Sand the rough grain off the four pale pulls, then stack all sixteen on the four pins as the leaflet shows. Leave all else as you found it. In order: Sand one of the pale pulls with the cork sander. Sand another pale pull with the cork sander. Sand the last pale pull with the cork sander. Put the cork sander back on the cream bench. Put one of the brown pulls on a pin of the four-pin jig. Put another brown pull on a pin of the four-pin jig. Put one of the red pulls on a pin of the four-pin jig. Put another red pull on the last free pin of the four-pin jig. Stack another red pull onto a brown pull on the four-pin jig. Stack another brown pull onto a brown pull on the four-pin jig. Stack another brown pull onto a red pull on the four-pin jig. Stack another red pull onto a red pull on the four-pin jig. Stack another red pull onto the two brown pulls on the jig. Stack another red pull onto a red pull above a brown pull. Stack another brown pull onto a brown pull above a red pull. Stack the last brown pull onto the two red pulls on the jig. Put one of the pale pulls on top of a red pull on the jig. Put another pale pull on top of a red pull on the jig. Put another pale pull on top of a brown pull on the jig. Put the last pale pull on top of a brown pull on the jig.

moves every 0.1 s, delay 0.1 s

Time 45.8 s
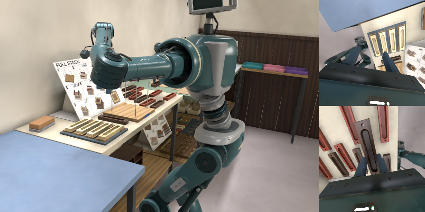C518 R496601666500600500593500462029e571541672 L447572504499600500438499578066e464538434

R480481452
R480480451
R480481450
R481482450
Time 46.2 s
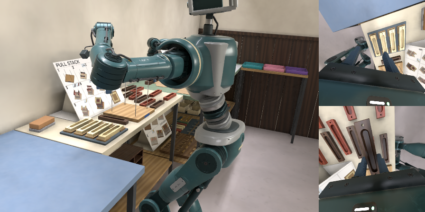C518 R488593646501600500593499462029e560537671 L447572503499600500438499578066e464539434

R481481451
R482482451
R482482451e461487485
R484484452e463485483
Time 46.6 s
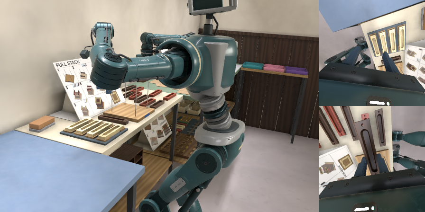C518 R480585625501600500593499462029e544534667 L447572504499600500438499578066e464539434

R485485453
R488487456
R490488458
R492490462
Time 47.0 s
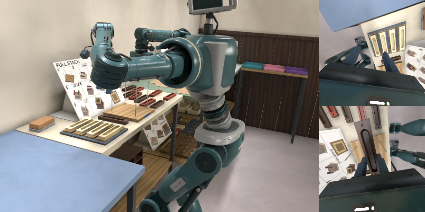C518 R474579606501600500593499462029e529528659 L447572503499600500438499578066e464538434

R494493467
R496496475499500501500
R497497483
R499498491
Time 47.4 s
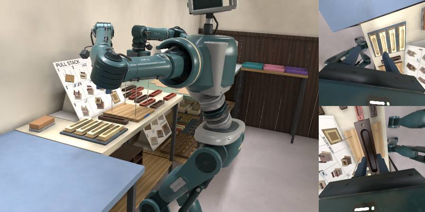C518 R472576593500600500593499462029e519526652 L447572503499600500438499578066e464538434

hold
R500500500
hold
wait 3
R507502493
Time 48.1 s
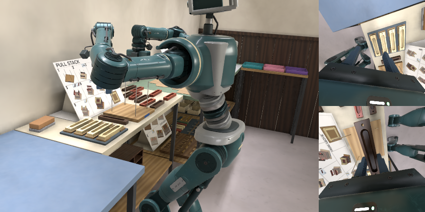C518 R472576592500600499593500462029e518526651 L447572503499600500438499578066e464538434

R514504486
R515506484
R511507488
R506508493
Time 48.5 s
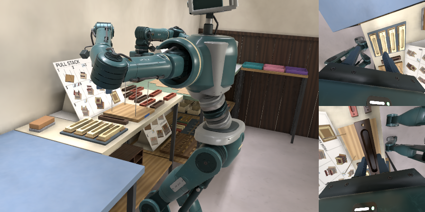C518 R477578587500600500593500462029e517526650 L447572503499600500438499578066e464538434

R502508497
R501509500
R500510500
R500514500
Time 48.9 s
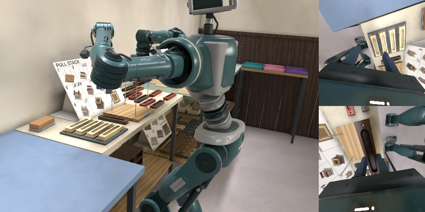C518 R478582586500600499593499462029e517527650 L447572503499600500438499578066e464538434

R500519500
R499529500
R499537500
R499543500
